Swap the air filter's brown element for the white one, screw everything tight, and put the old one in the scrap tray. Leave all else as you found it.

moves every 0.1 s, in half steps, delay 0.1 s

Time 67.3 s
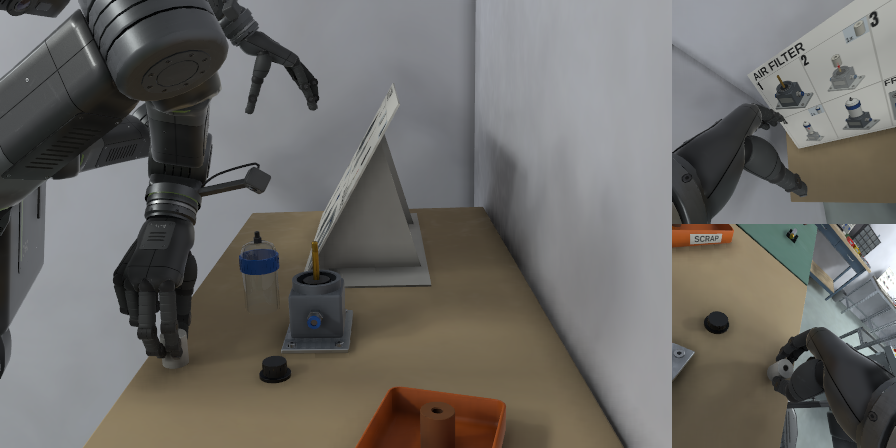C514 R447583437500600500482500402021t515531623i524566625m506566625r490540562l479540556e460497399 L471531577500600500403500477096t515512623i521394624m504394625r487393622l472396602e407542600

R511424503t503530487i497483494m499484493r500500497l500500498e466462480
R528402511t503528489i497485495m499486494l500500498
R551398519t503525491i498486496m499487495r499501497l500501498
R572408528t503524492i498487496m500488496l500501498
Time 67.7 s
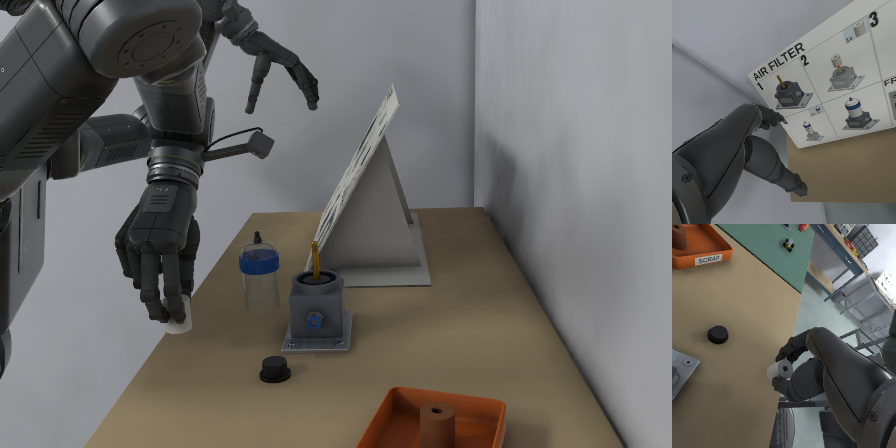C514 R449570438500600500482500402021t515530624i524565625m506566625r491540559l479540553e454491395 L471531577500600500403500477096t515512623i521394624m504394625r487393622l472396602e407542600

R590426533t502522492m500489496e490474532
R602442538t502521493i498488496r500501499l500501499e495474551
R607454541499498498500t502520493i498489496m500490496e506484561
R607464541r500501499e511490570
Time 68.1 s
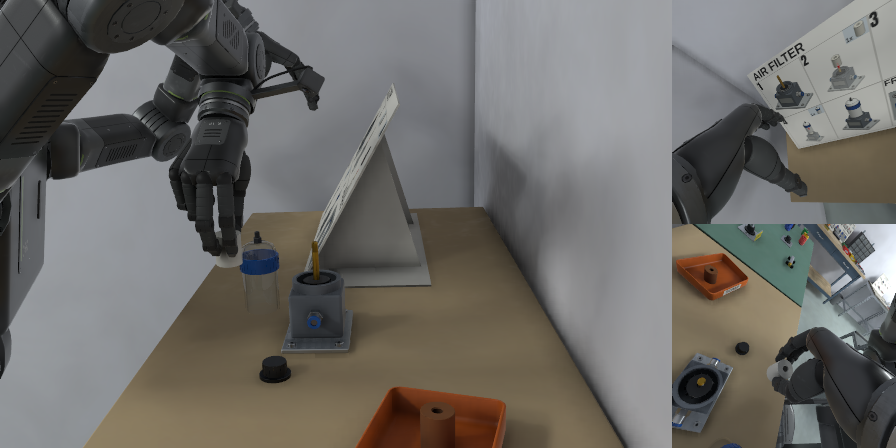C514 R466554445499600500482500402021t515530624i524565625m506566625r490541557l479541552e452486399 L471531577500600500403500477096t515512623i521394624m504394625r487393622l472396602e407542600

R595480536r500501499e512498565
R574502527t502521493i498488497e517510553
R545514514t502523492i497488496m500489495r500501499
R520508505i497487496
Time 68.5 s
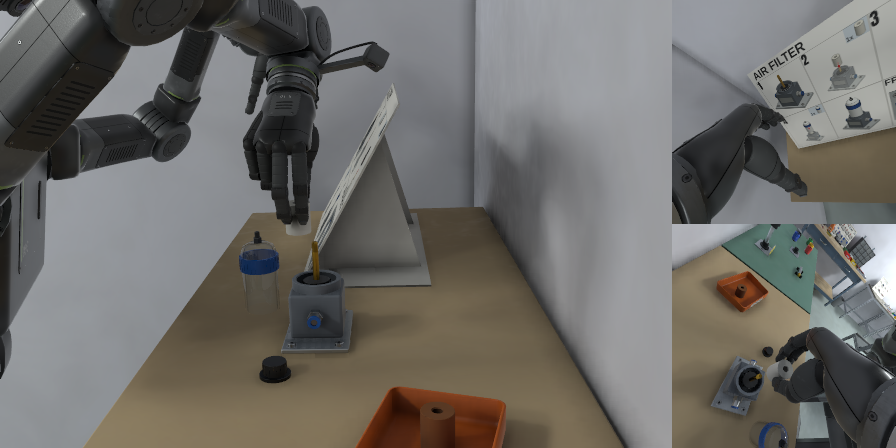C514 R485550453499600500483500401021t515529624i524565625m506566625r490542556l478541551e454486412 L471531577500600500403500477096t515512623i521394624m504394625r487393622l472396602e407543600

hold
Rm500489496
hold
R499502498
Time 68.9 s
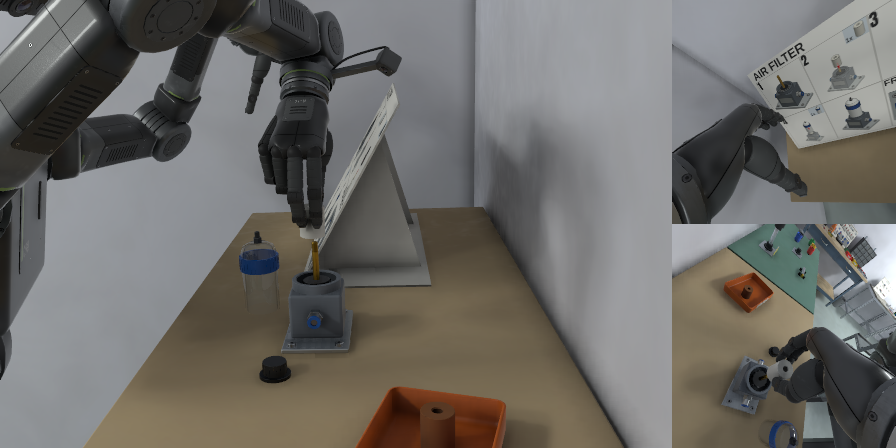C514 R487551454500600500483500401021t515529624i523565625m506566625r490543556l478541551e455487413 L471531577500600500403500477096t515512623i521394624m504394625r487393622l472396602e407542600

R499512498
R499524498
R499540498
R499552498t502518494i499490497m500491497
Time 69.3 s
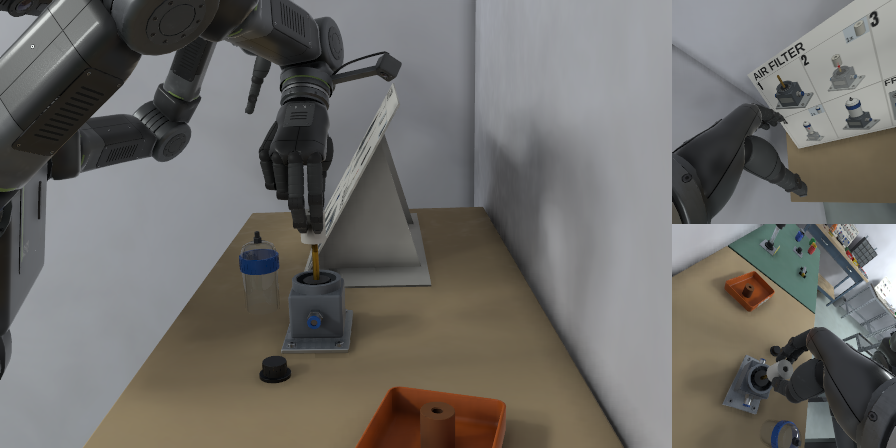C514 R488554454500600500483500401021t515529624i523565625m506566625r490543556l478541551e456488413 L471531577500600500403500477096t515512623i521394624m504394625r487393622l472396602e407542600

R499554498t500506498i500497499m500497499
R499546498t500499500i500501500m500501500
R498526499t500499500
R497510497t500499500i499502500m500502500
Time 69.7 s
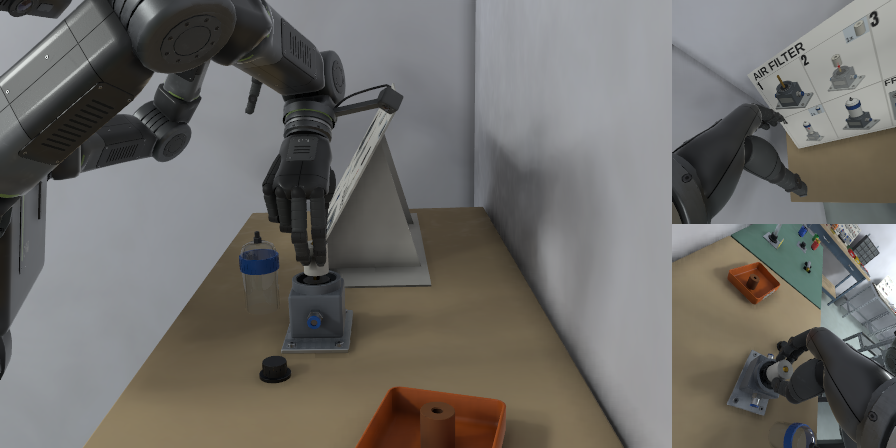C514 R488564454500600500483500401023t515528624i524566625m506567625r490543556l478541551e459492414 L471531577500600500403500477096t515512623i521394624m504394625r487393622l472396602e407542600

Rt500498500i500502500m500502500
Rt500494500i500506500m500506500r500499501l500499501
Rt500489500i500509500m500509500r500497503l500499504
Rt500492500i500507500m500507500r500498506l500499503
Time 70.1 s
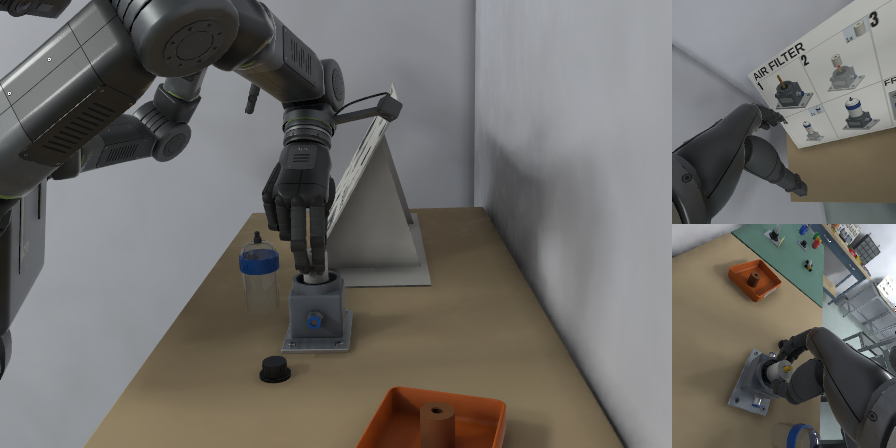C514 R488566454500600500483500401029t515525624i523569625m506570625r490543556l478541551e460493414 L471531577500600500403500477096t515512623i521394624m504394625r487393622l472396602e407542600

Rl501499506
R499492498r500500503
R498464499500494500500r500500502
R496434493500486500500r500500502l500500502e476470490
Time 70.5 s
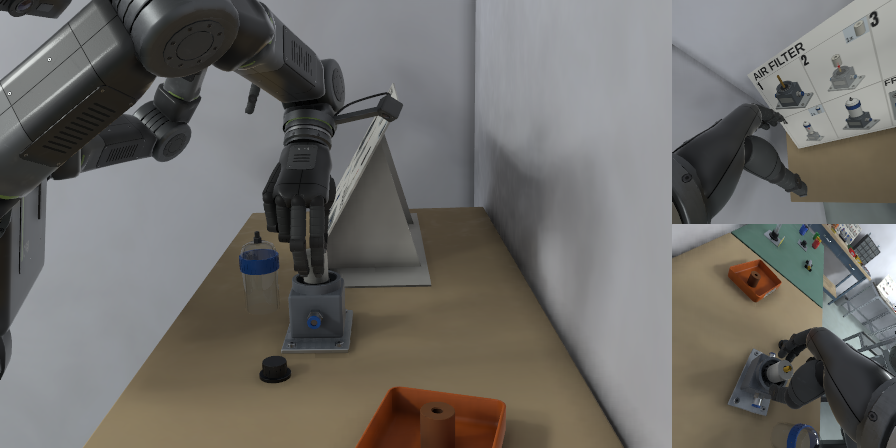C514 R488565454500600500483500401044t515517624i523576625m506577625r490540562l479540557e460493414 L471531577500600500403500477096t515512623i521394624m504394625r487393622l472396602e407542600

R481434460499480498500r500500502e465464456
R464456423499478498500t500498500i500502500m500502500r500500502e460472416
R454502394500478500500r500500502e463492390
R455542388501476502500r500500502l500499501
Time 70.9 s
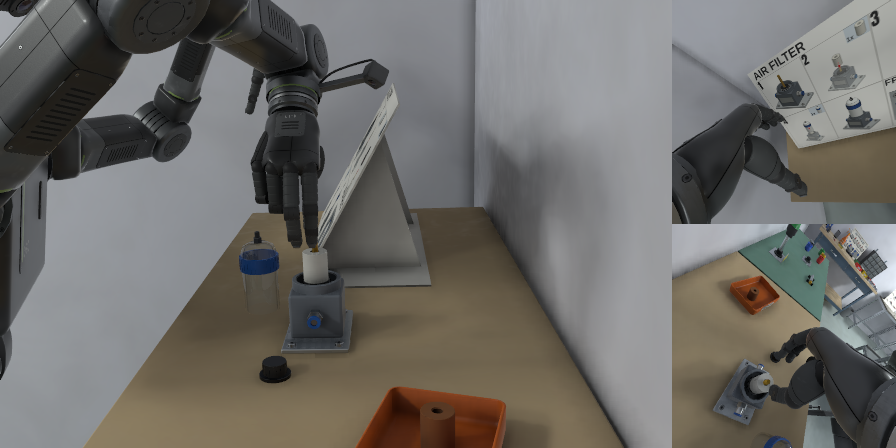C514 R485555447501600500495500400045t515517624i523576625m506577625r490540564l479540559e454487405 L471531577500600500403500477096t515512623i521394624m504394625r487393622l472396602e407542600

R460582407501476502500
R469602434500478500500
R482598464498480501500e515538473
R491578484498482501500
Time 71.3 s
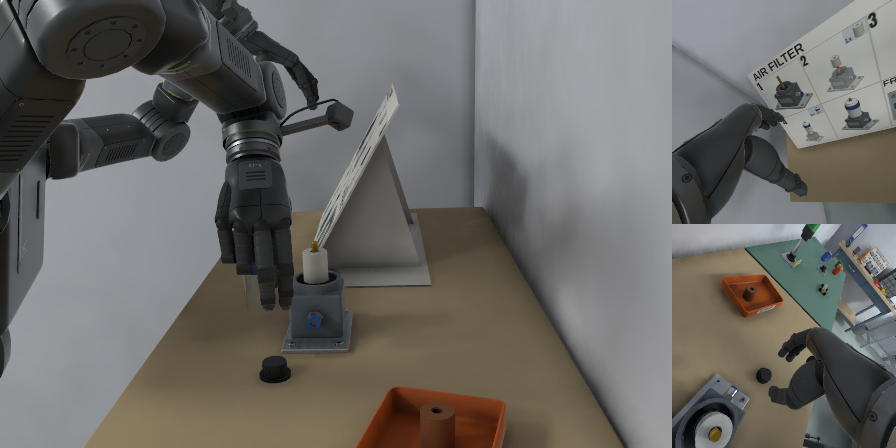C514 R477568428500600501511501401048t515515624i523578625m506578625r490540566l478539560e451493386 L471530577500600500403500477096t515512623i521394624m504394625r487393622l472396602e407542600

R496544495500488500500
hold
hold
hold
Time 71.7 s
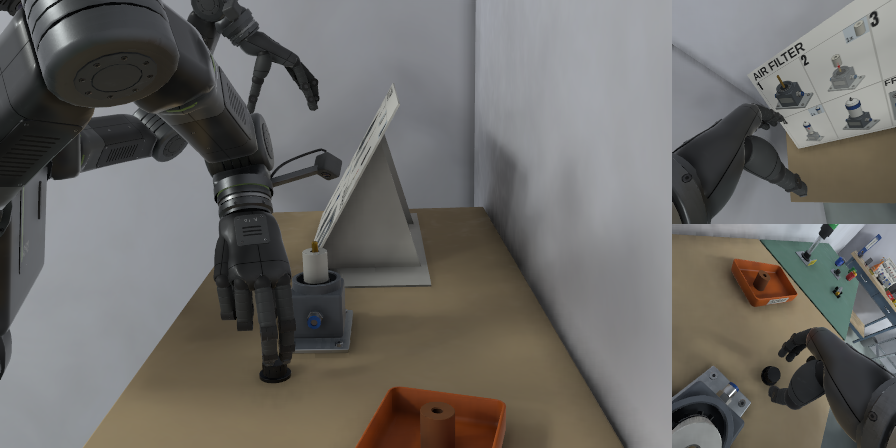C514 R476579426500600500520500402048t515515624i523578625m506578625r490540566l478539560e453497384 L471531577500600500403500477096t515512623i521394624m504394625r487393622l472396602e407542600

hold
R498522499t500501500
R498540499t501508500i500496500m500496500r500500499l501501499
R498536499t500502500i500498500m500498500r499500500l501500500
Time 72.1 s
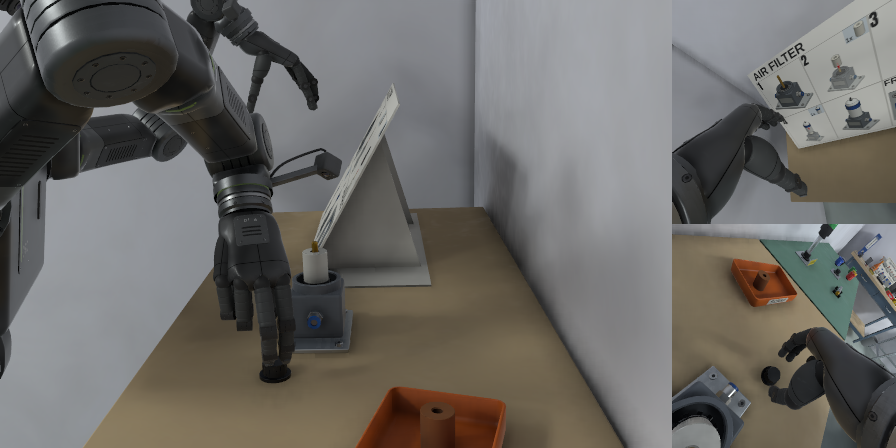C514 R476580426500600500520500402048t515515624i523578625m506578625r490540566l478539560e454497384 L471531577500600500403500477096t515512623i521394624m504394625r487393622l472396602e407542600

R498514501500498500500t500506500i500493500m500493500
R498500499499496498500t500509500i500489500m500489500r500500501
R498496499499494498500t500510500i500488500m500488500
Rt500510500i500493500m500490500
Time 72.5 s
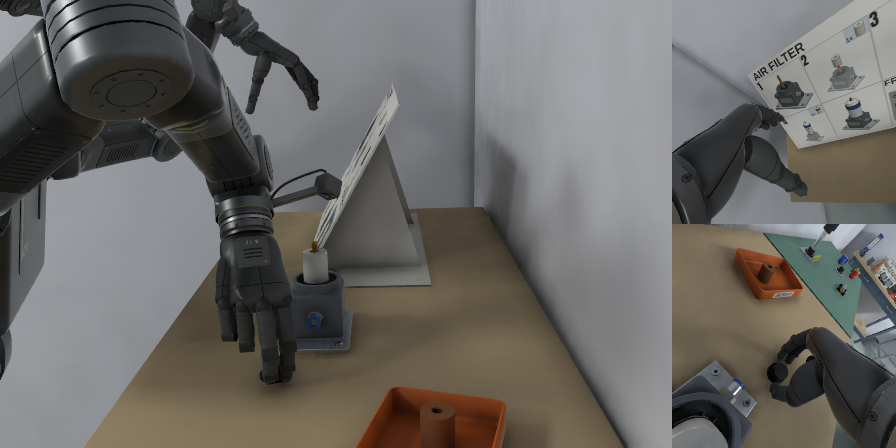C514 R476585426500600500521500402034t515522624i524571625m506572625r490540566l479539560e456499386 L471531577500600500403500477096t515512623i521394624m504394625r487393622l472396602e407542600

Rt500502500i500495500
Rt501506498i499495498m500497498r500500499l500500499
Rt502521493i498488496m500491495r500500497l500500498
Rt504533486i498484494m499486493l501500497
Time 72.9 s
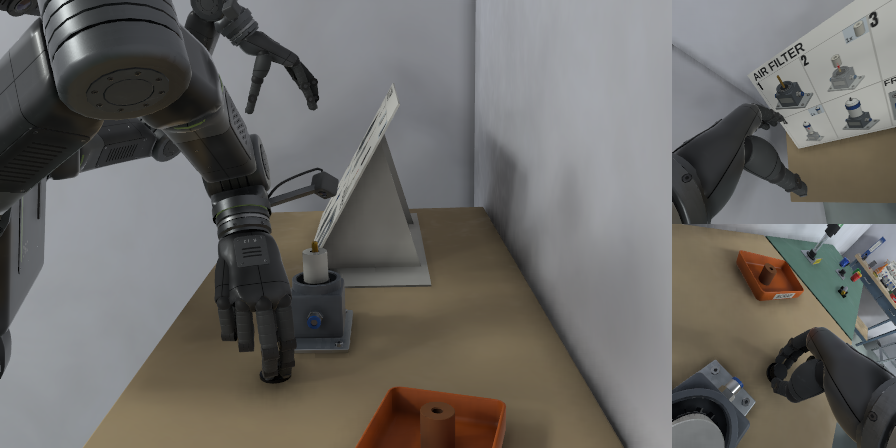C514 R476585426501600500523500403021t515527624i524563626m506563625r490540566l479539560e455499385 L471531577500600500403500477096t515512623i521394624m504394625r487393622l472396602e407542600

R498484501500486500500r500500497
R501460502500460500500t503531487i498483494m500485494r500500497l501501497
R502440508500434500500t503529488r500500497
R504432515500418500500t502527489i497484494m500486494r500500497l500500498e459500441
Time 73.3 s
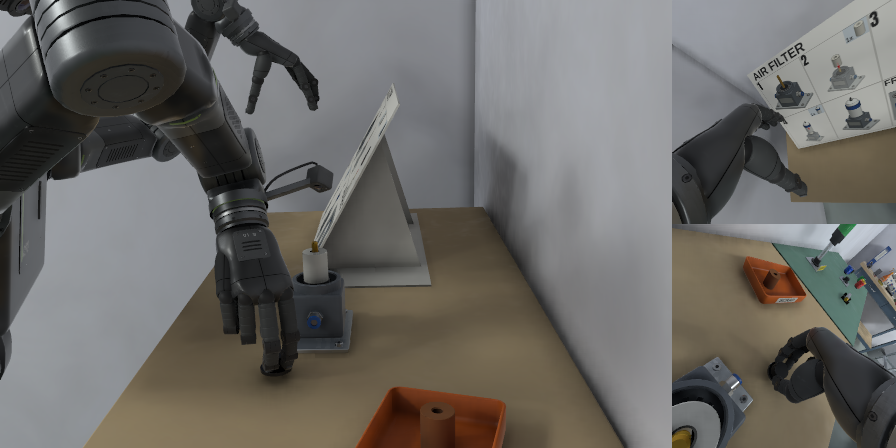C514 R476582427500600500534500406017t516531623i525563625m505563624r490540562l479539557e453498383 L471531577500600500403500477096t515512623i521394624m504394625r487393622l472396602e407542600

R509434525500408500500t502525490i496486495m499487494r500500497l500500498e460514436
R513440532500402500500t502522492i496487496m499489495l500500498e466536430
R517444539500398500500t502520493i497488496m500490496r500501497l500501498
R518448543500394500500t502519494i498489496m500491496l500501498
